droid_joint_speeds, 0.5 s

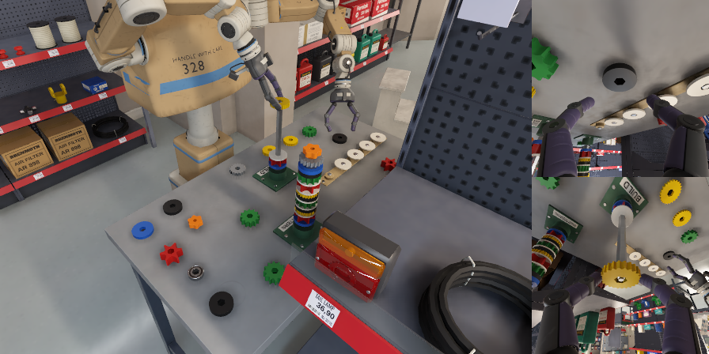R joints 127 6 -98 108 -62 5 71, 393 17 292, 40 31 -86, -62 79 0, 51, tips 0 -34 146, 0 34 146. L joints 97 71 -122 106 -35 0 -12, 413 365 55, 36 -35 -87, 69 72 0, 74, tips 0 46 146, 0 -45 147. Torso joints 580. Base. Camera 987 -646 754, -53 55 -65, 71 70 1

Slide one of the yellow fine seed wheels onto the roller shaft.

[-0.05, 0.00, -0.02, 0.03, 0.01, -0.07, 0.01, 0.71, 0.000, 0.000, 0.000, 0.000, 0.000, 0.000, 0.00, 0.00, 0.00, 0.00, 0.00, 0.00, 0.00, 0.41, 0.000, 0.000, 0.000, 0.000, 0.000, 0.000, 0.000, 0.000, 0.000, 0.000]
